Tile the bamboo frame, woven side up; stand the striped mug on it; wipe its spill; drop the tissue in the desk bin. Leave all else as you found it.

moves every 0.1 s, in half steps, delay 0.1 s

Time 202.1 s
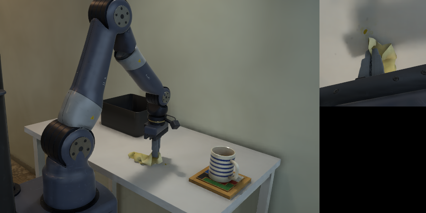C516 R502625510501600500458500409002e465501471

R510502493
R510502493
R509500496
R511500495
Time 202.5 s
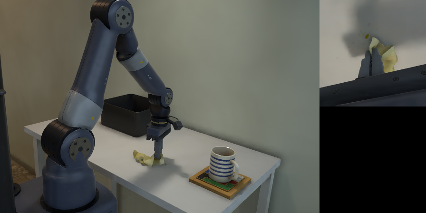C516 R504626510501600500458500409002e467501471

R510502493
R508502494
R508502494
R510500493
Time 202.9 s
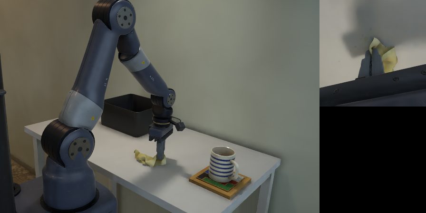C516 R506626509501600500458500409002e468502471

R510500493
R509502496
R507502497
hold
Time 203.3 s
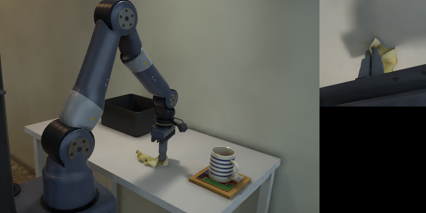C516 R508627508501600500458500409002e469502471

hold
hold
hold
hold
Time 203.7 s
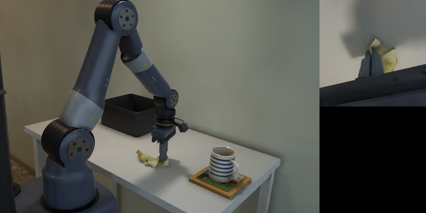C516 R509627508501600500458500409002e470502471

hold
hold
hold
hold
